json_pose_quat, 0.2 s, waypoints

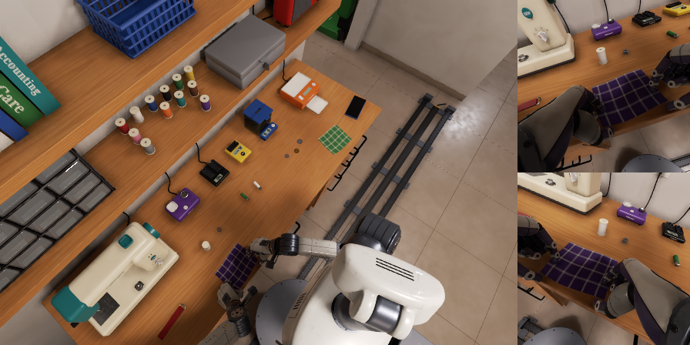R 335 -41 797, -11 38 -92, 99 8 -8, 19, tips 15 24 124, 16 72 126, 6 43 74, -10 40 66, -21 39 60. L 326 92 797, -5 -39 -92, -99 -7 8, 19, tips 15 -24 125, 16 -73 126, 6 -43 74, -10 -40 66, -21 -39 60. Base. Camera 207 145 2098, 26 -35 -90, -78 -62 2
{"right": {"position": [0.335, -0.041, 0.797], "rotation": [0.170, -0.671, -0.714, -0.103], "gripper": 0.019, "thumb": [0.015, 0.024, 0.124], "index": [0.016, 0.072, 0.126], "middle": [0.006, 0.043, 0.074], "ring": [-0.010, 0.040, 0.066], "little": [-0.021, 0.039, 0.060]}, "left": {"position": [0.326, 0.092, 0.797], "rotation": [0.163, 0.723, -0.662, 0.115], "gripper": 0.019, "thumb": [0.015, -0.024, 0.125], "index": [0.016, -0.073, 0.126], "middle": [0.006, -0.043, 0.074], "ring": [-0.010, -0.040, 0.066], "little": [-0.021, -0.039, 0.060]}, "base": [0.000, 0.000, 0.000]}

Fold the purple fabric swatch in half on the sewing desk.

{"right": {"position": [0.319, -0.041, 0.792], "rotation": [0.133, -0.691, -0.698, -0.135], "gripper": 0.017, "index": [0.015, 0.070, 0.125]}, "left": {"position": [0.318, 0.095, 0.792], "rotation": [0.133, 0.694, -0.694, 0.138], "gripper": 0.018, "thumb": [0.015, -0.023, 0.124], "index": [0.014, -0.071, 0.126], "little": [-0.020, -0.039, 0.060]}, "base": [0.000, 0.000, -0.001]}
